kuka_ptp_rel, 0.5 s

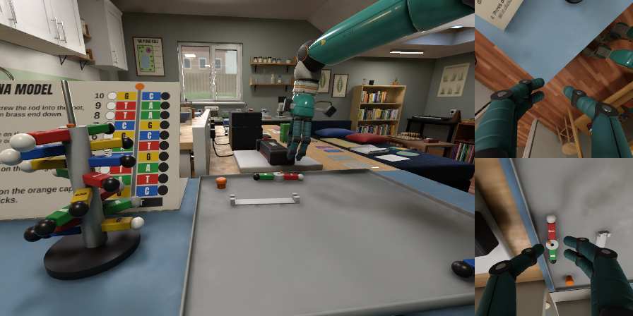R joints 101 63 -95 50 -64 75 29, 627 -393 90, 6 12 -99, -91 41 0, 30, tips 0 -24 145, 12 23 147, -12 23 147. L joints 109 85 -67 97 -72 106 -115, 464 332 292, 0 0 -100, -91 -42 0, 30, tips 0 24 145, 12 -23 147, -12 -23 147. Torso joints 448. Base. Head -24 15. Camera 191 -38 218, 88 -39 -26, -40 -91 0

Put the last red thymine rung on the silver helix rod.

R: PTP_REL {A1 -2.56, A2 -0.78, A3 0.31, A4 -2.28, A5 0.56, A6 -1.70, A7 -0.69}
R: GRIP(30.0)
L: PTP_REL {A1 0.03, A2 -0.03, A3 0.00, A4 0.04, A5 0.01, A6 0.02, A7 0.08}
L: GRIP(29.9)
